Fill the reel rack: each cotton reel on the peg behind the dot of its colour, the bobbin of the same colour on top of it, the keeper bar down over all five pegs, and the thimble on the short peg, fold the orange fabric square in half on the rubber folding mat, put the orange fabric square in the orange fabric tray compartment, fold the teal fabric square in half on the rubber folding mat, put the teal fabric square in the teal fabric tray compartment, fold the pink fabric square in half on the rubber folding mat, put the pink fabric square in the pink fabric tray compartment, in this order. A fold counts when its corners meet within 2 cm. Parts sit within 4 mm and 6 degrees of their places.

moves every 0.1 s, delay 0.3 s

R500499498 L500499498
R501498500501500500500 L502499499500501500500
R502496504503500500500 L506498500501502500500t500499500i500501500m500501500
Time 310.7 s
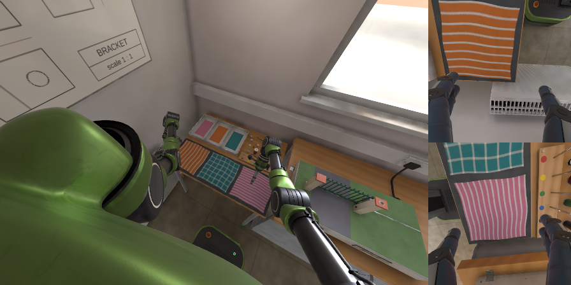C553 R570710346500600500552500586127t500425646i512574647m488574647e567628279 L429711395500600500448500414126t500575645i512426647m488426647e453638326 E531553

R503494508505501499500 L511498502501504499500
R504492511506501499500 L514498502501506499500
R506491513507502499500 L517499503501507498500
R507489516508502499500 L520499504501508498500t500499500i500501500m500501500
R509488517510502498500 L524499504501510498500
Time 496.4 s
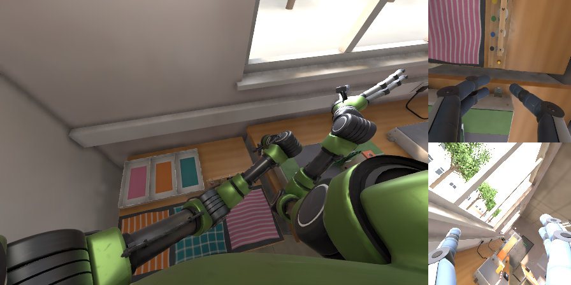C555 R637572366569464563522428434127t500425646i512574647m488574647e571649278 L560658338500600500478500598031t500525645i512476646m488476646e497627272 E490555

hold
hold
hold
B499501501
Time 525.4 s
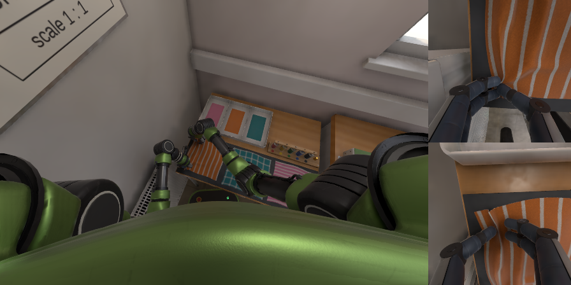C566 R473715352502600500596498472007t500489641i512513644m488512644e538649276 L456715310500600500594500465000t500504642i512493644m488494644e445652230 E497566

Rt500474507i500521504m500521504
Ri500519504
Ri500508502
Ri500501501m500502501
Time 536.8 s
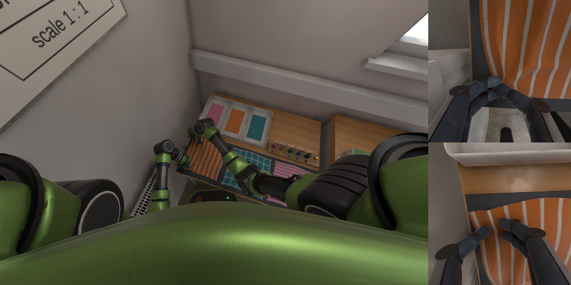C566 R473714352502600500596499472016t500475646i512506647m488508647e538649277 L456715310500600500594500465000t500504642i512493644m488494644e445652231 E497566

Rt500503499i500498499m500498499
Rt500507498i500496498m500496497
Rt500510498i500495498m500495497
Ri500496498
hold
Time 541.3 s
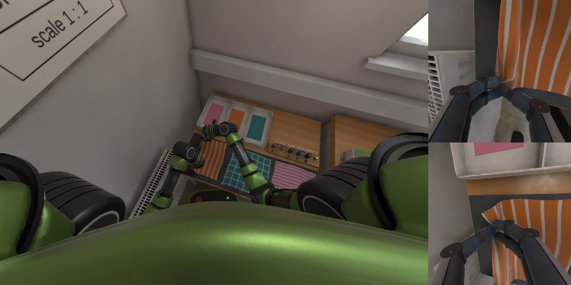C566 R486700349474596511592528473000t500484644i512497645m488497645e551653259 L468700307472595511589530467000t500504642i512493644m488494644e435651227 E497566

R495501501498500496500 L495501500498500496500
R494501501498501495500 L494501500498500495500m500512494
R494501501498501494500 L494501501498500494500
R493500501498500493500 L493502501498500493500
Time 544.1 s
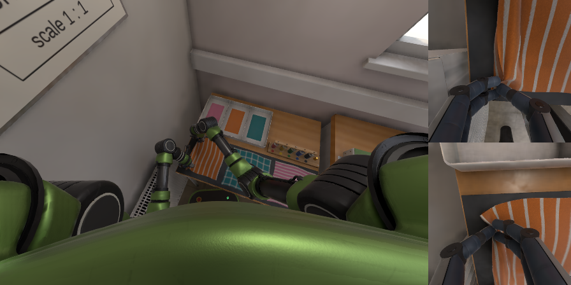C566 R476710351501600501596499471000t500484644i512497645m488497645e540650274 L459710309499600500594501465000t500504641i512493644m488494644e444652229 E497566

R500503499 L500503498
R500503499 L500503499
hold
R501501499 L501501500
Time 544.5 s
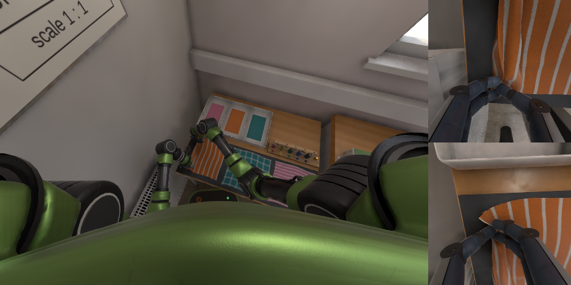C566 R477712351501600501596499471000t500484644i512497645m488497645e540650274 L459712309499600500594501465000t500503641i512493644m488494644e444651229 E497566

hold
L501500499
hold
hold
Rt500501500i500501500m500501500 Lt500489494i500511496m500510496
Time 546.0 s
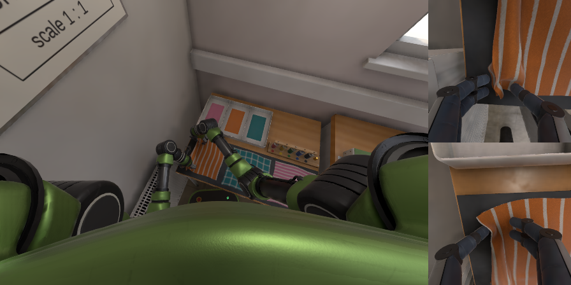C566 R477712351501600501596499471034t500474646i512525647m488524647e540650274 L459713309499600500594501465034t500526646i512475647m488475646e444651229 E497566

hold
R501494499 L501493499
R502488499t500496500i500503499m500504500 L502486499t500503500i500497500m500497500
R505481499500501500500 L507479499501499499500
R509477498i500503500 L513476498t500503500i500496500m500497500
R516480496t500492500i500508500m500508500 L521479497500498500500t500508500i500492500m500492500
R522485495500501501500t500496500i500504500m500504500 L528486496500498500500t500503500i500497500m500497500
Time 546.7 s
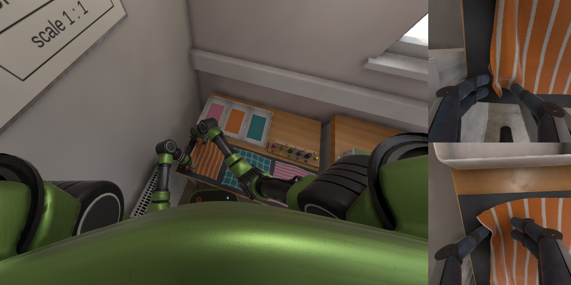C566 R477710351501600501596499471038t500472646i512526647m488527646e541650273 L460710309499600500594501465037t500528646i512474647m488473646e444651229 E497566

R526492495t500490500i500511500m500511500 L532493496500497500500t500510500i500490500m500490500
R527496495499501501500t500497500i500504500m500503500 L533497496t500503500i500497500m500496500
R524498495499501500500t500490500i500510500m500510500 L529499497500498499500t500510500i500489500m500489500
R519499496 L523499498t500508500
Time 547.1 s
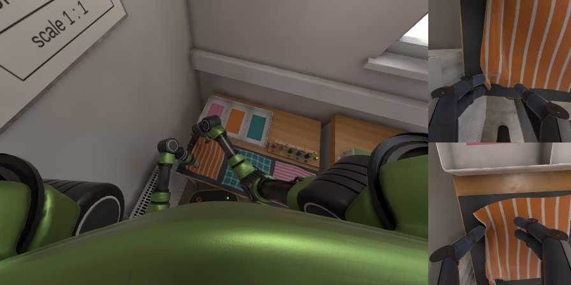C566 R483704350500600501595500470050t500466646i512532647m488533647e544651269 L467703308499600500594501467048t500533646i512468647m488468646e441651228 E497566

R511500497i500506500 L513499499
R505500498 L506499499
hold
hold
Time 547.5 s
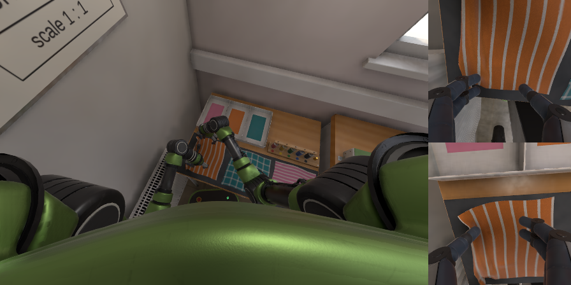C566 R490703349500600500595500469067t500457646i512541647m488541647e546652267 L476703307500600500595500469066t500542646i512459647m488459647e439651229 E497566

hold
R500502499500499500500 L500503499
R499505499500498500500 L499506499
R499508499500495500500 L499510499500499500500
R498511499500493500500 L498512499500498500500
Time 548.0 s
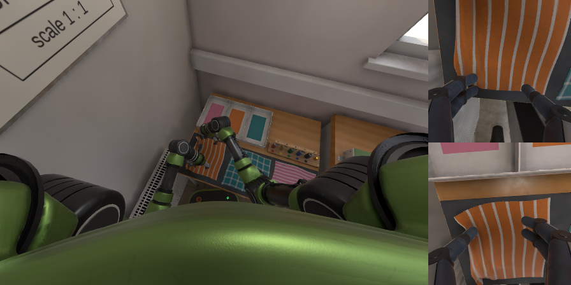C566 R491703348500600500595500469072t500455646i512543647m488544647e547652266 L478703307500600500595500469071t500545646i512456647m488456647e439651229 E497566

R498513499500492500500 L498513499500498500500
R498513499500492500500 L498514499500498500500
R499513499501494500500 L499514499
R500513499501496500500 L500514499
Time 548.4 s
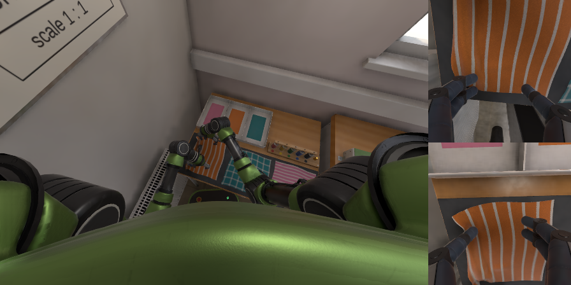C566 R491707348500600500597499475072t500455646i512543647m488544647e546652267 L477707307500600500596500470071t500545646i512456647m488456647e439651229 E497566

R500512499 L500511499501499500500
R500509499 L500509499
hold
hold
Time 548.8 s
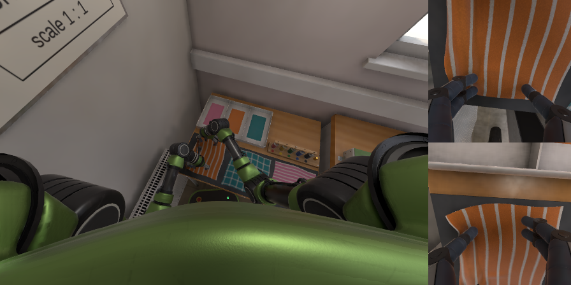C566 R490711348501600500598499482072t500455646i512543647m488544647e546652268 L477711307500600500596500472071t500545646i512456647m488456647e439651229 E497566

R500500499
hold
hold
hold
R500501499 L500501500
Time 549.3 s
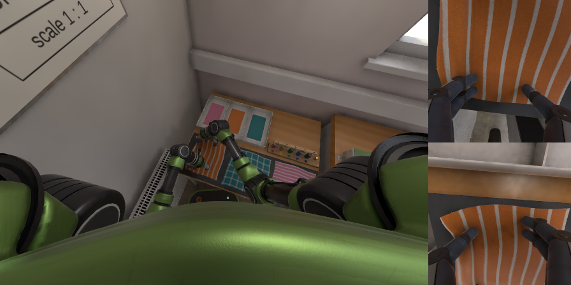C566 R490713348500600500598500482072t500455646i512543647m488544647e546652268 L477714307500600501596500472071t500545646i512456647m488456647e439651228 E497566

R500502499 L500502500
R500503499 L500503500
R500503500 L501503499
R500503500 L501503499
R501504500
R501503499
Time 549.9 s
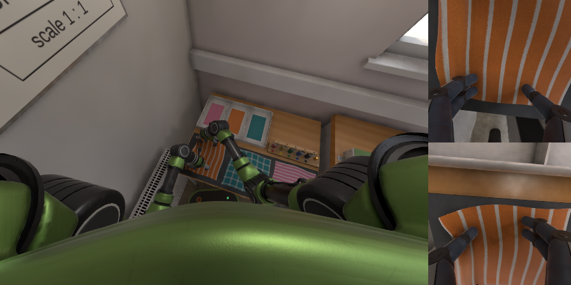C566 R490714348500600500598500482072t500455646i512544647m488544647e546652268 L477714307500600501596500472072t500545646i512456647m488456646e439651229 E497566

Rt500501500i500498500m500498500 Lt500498499i500503500m500503500
Rt500504500i500497500m500497500 L500502499t500497499
R501502499t500507499i500495500m500494500 Lt500493499i500506500m500506500
Rt500509499i500493500m500493500 Lt500492500i500507500m500508500
Rt500509499m500493500 Lt500492500i500508500m500508500
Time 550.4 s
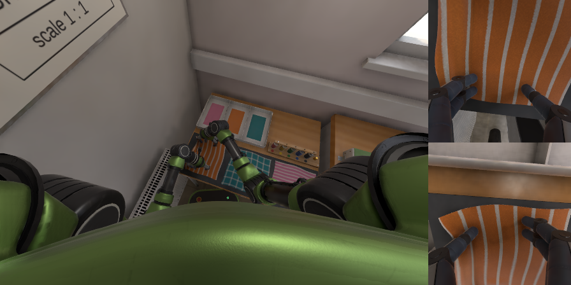C566 R490714349500600500598500482072t500456646i512544646m488544646e546652269 L477714308500600501596500472071t500545646i512456647m488456646e439651229 E497566

Rt500507500i500492500m500492500 L501502499t500493500i500509500m500509500
R500502500t500506500i500491500m500491500 L500502499499500500500t500494500i500508500m500508500
Rt500505500i500491500m500491500 Lt500494499i500508499m500508499
Rt500506499i500492499m500492499 Lt500495499i500508499m500508499
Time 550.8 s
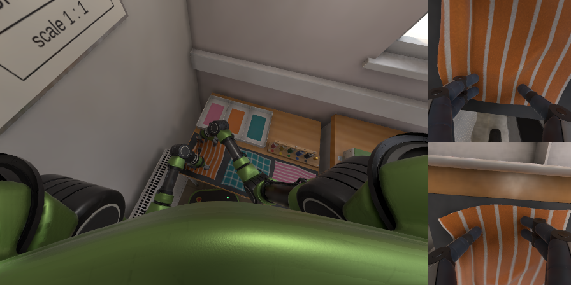C566 R490714348501600500598499482061t500463645i512541646m488541646e546652268 L477714308500600501596500472060t500537645i512460646m488460646e439651229 E497566

Rt500506499i500492499m500492499 Lt500495500
Rt500504500 L500502499t500497500m500503500
Rt500501500i500496500m500495500
R500502499 Li500502501m500500501
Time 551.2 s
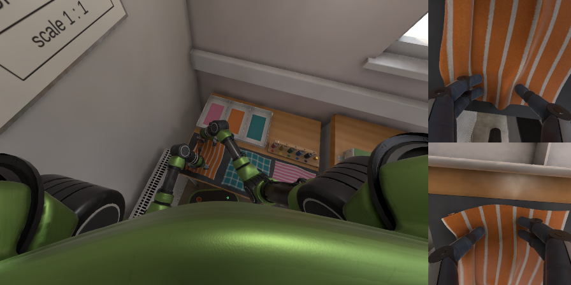C566 R490714349501600500598499482052t500468645i512536646m488536646e546652269 L477714308500600500596500472050t500533644i512464646m488467646e439651229 E497566

Rt500500501 Lt500500501
Rt500499501m500498501
L500503499
hold
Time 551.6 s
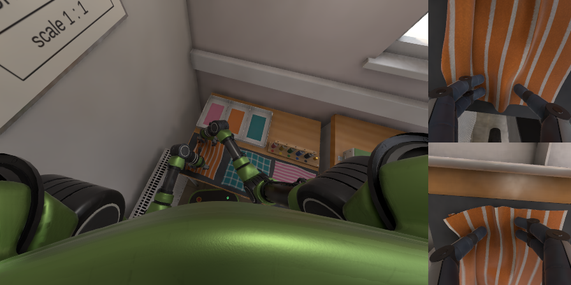C566 R490714349501600500598499482046t500470644i512532646m488533646e546652269 L477714308500600500596500472046t500531645i512467646m488470646e439651229 E497566

hold
Rt500502500i500498500m500495500 L500503499t500497500i500504500m500502500
Rt500505499i500495500m500493499 L500502499t500494499i500507499m500504499
R500502499499500500500t500506499i500495500m500492499 Lt500492498m500505499
Rt500506499i500495500m500491499 Li500508499m500505499
R500502499500500499500t500505499i500496499m500491499 Lt500494499i500507499m500504500
R500502498500500499500t500505499i500495499m500494499 Li500508500m500503500
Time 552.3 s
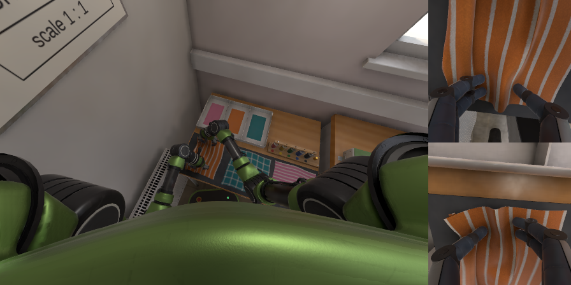C566 R490714349501600500598499482041t500472645i512528646m488533646e546652269 L477714308500600500596500472041t500529645i512469646m488472646e439651229 E497566

Rt500504499i500494499m500496499 L501501499500500500500t500497500i500508499m500503500
Rt500504500m500497500 Lt500497500i500508499m500503500
Rt500504500i500497500m500497500 L502502498i500508499m500503500
R502502498t500504500 Lt500497500i500507500m500503500
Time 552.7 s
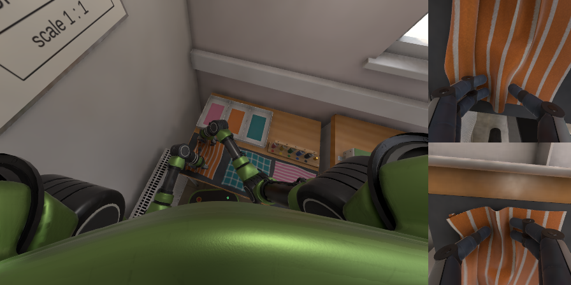C566 R490714349502600500598498482029t500477644i512523645m488523645e546651269 L477714308499600500596501473030t500522644i512472646m488477645e439651229 E497566

Rt500505499i500497500m500497500 Li500506500m500504500
Lt500497500i500504500m500505500
Ri500498500m500498500 Li500503499m500506499
Rt500504500i500498500m500498500 Lt500497499i500503499m500507499
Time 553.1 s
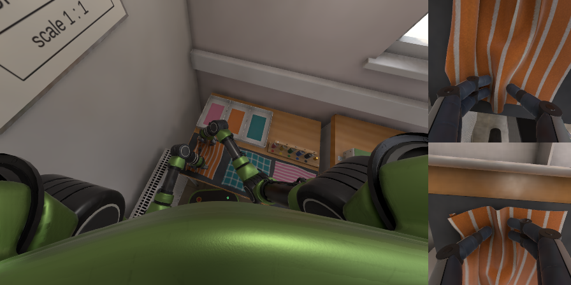C566 R490714348501600500598499482024t500479644i512520645m488520645e546651269 L477714308499600501596501473023t500518643i512480646m488477646e439651229 E497566

R502503498
Rt500504500i500498500m500498500 Lt500498500i500502500
Rt500504499i500498500m500498500 L501502499m500506499
R503503498t500504499i500498500m500498500
R503502498t500504499i500498500m500498500 Lt500499500i500502500m500507499
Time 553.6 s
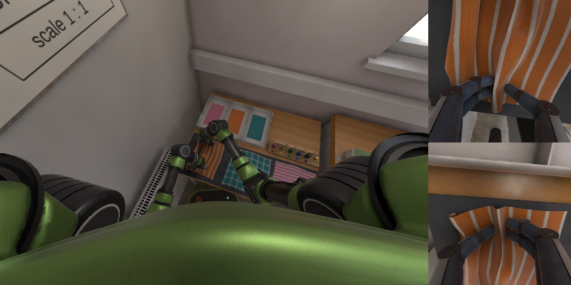C566 R490714348501600500598499482019t500482644i512517645m488517645e546651269 L477714308499600500596501472016t500515643i512484645m488479646e439651229 E497566

hold
Rt500504500i500498500 Lt500498500
Rm500499500
Rt500503500i500498500m500499500 Li500501500m500506499
Rt500504500m500498500 Lm500507499
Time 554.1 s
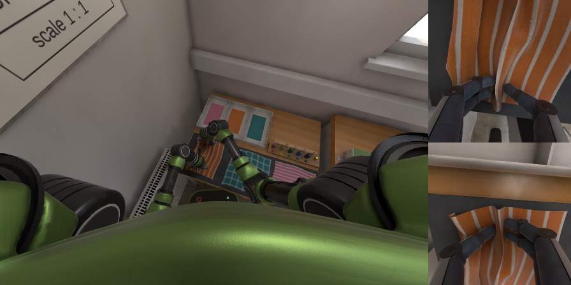C566 R490715349501600500598499482013t500485643i512515645m488515645e546651269 L477714308499600500596501472013t500514643i512486645m488481645e439651229 E497566

R502503498t500504499i500498500 Lt500499499i500501500
Rm500498500 Li500501500
Rt500504499i500498500m500498500 Lt500499500i500501500
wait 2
Rt500503500i500498500m500498500 Lt500499500i500501500m500505500
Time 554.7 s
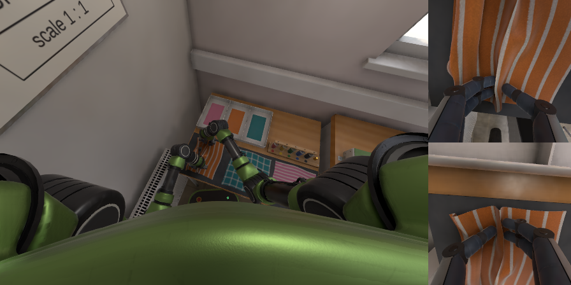C566 R490715349501600500598499482010t500487643i512513645m488513645e546651269 L477715308499600500596501472010t500512643i512487645m488483645e439651229 E497566

hold
Rt500505499i500497499m500497499 Lt500497499i500503500m500507499
R502502498t500508497i500494498m500494498 Lt500494498i500505499m500509498
R502501498t500508497i500494498m500494498 L502501498m500510498
Lt500495499i500504499m500509498
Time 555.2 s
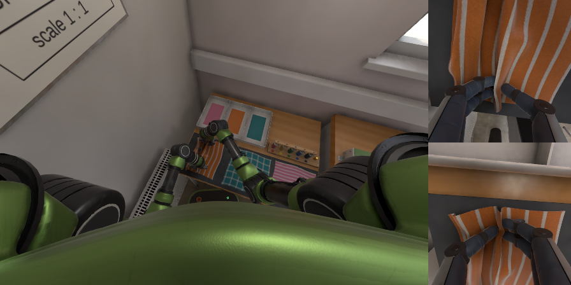C566 R490715349501600500598498482004t500490643i512511645m488511645e546651269 L477714308499600500596501473007t500510643i512488645m488484646e439651229 E497566

Rt500505498i500495499m500496499 Lt500496499i500504499m500507498
Lt500496499i500504499
Li500505499m500505499
Rt500505498m500496499
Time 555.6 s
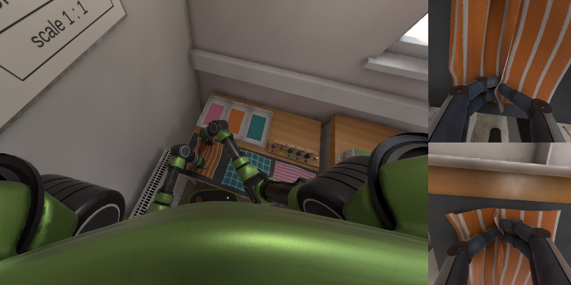C566 R490715348502600499598498482000t500494642i512507644m488507644e546651269 L477715307499600500596501473000t500505642i512492644m488492644e439651229 E497566

Ri500495499 Lt500495498m500506498
Li500505498
Rt500506498
hold
Ri500495498
Rm500495498
R500500499 L500499500
R500497499 L500496500
R500492499t500507497 L499492500
R500486500500501500500 L499485499
R499480500500502500500 L498480499500501500500
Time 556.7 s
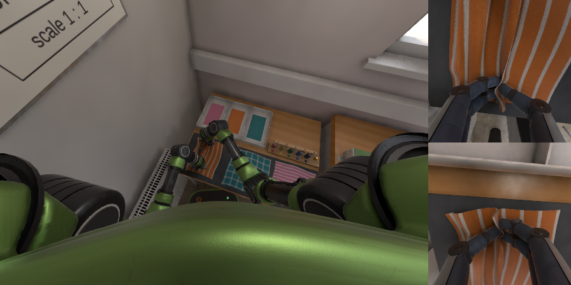C566 R490714348502600499598498482000t500494643i512507645m488506644e546652269 L477714307499600500596501473000t500506642i512493645m488493645e439651229 E497566

R498477500500503500500i500494498 L498476500
R497476500500504500500 L497475500500502500500
R495475501500505501500 L496475500500502500500
R494475501501505501500 L494476501500502500500
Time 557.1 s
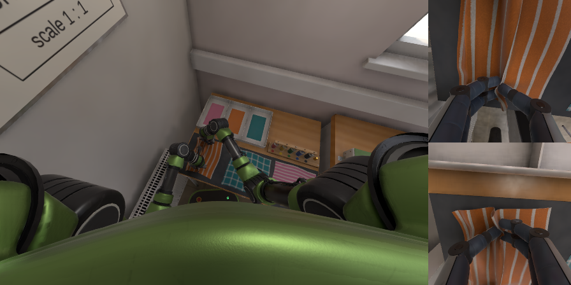C566 R490708348502600499598498480000t500494643i512507645m488507644e546652268 L476708307500600500596500472000t500505642i512493645m488493645e439651228 E497566

R493475501501506501500 L493476501500502500500
R492476501500506500500 L492476502500502500500
R490477501500505501500 L490477502499502500500
R489478502500505500500 L489478502
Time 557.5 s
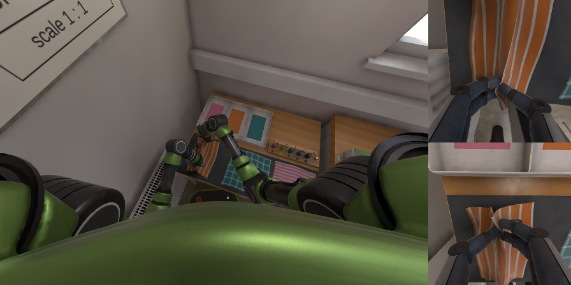C566 R488700349501600500597499474000t500494643i512507645m488507644e545651269 L474699308500600501595500470000t500505642i512493645m488493645e440651229 E497566

R488478502 L488479502500501500500
R489480502500503500500 L488482502500501500500
R491484501 L490485501
R493488501 L493489500
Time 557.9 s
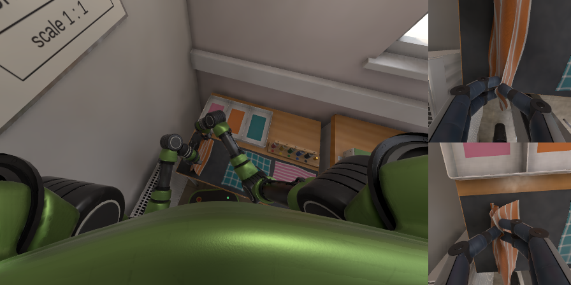C566 R484692350501600500595499468000t500494643i512507645m488507644e543651271 L470691309500600500595500468000t500505642i512493645m488493645e441652231 E497566

hold
L499497500500500501500
hold
hold
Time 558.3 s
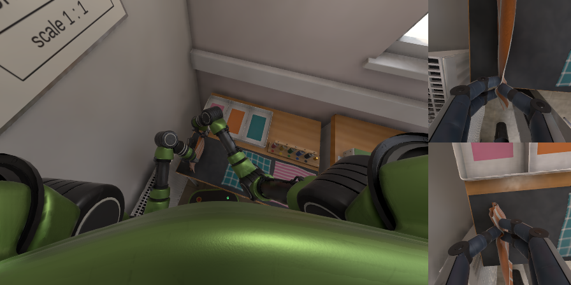C566 R481687350500600500594500467000t500494643i512507645m488507644e542650273 L467687310500600500594500467000t500505642i512493645m488493645e442652232 E497566

hold
hold
hold
hold
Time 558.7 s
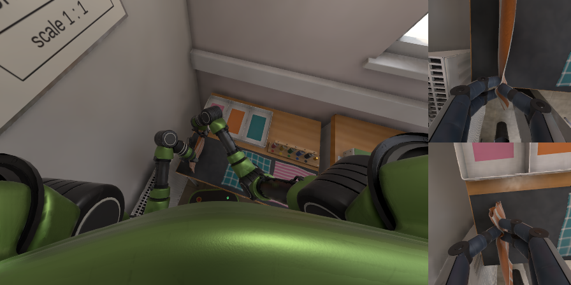C566 R481687350500600500594500467000t500494643i512507645m488507644e541650273 L467687310500600500594500467000t500505642i512493645m488493645e442652232 E497566

hold
hold
hold
hold
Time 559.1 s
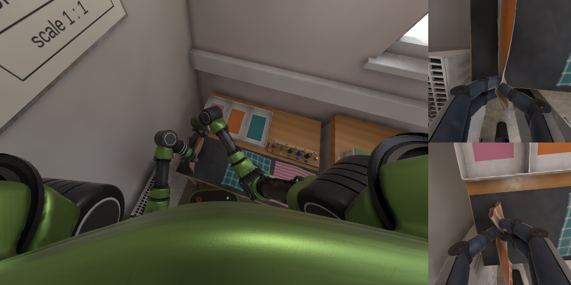C566 R481687350500600500594500467000t500494643i512507645m488507644e542650273 L467687310500600500594500467000t500505642i512493645m488493645e442652232 E497566

hold
hold
hold
hold
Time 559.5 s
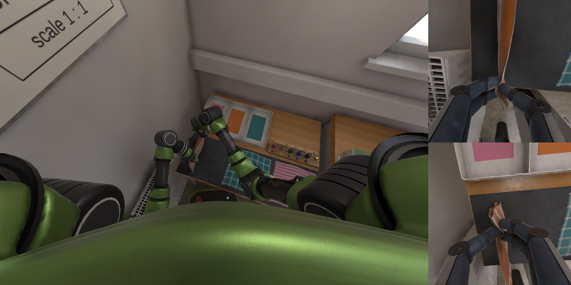C566 R481687350500600500594500467000t500494643i512507645m488507644e542650273 L467687310500600500594500467000t500505642i512493645m488493645e442652232 E497566

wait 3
L501500499
R501500499 L501501498
R502501498 L502502498
R503501498 L502502498
R504501498 L503502498
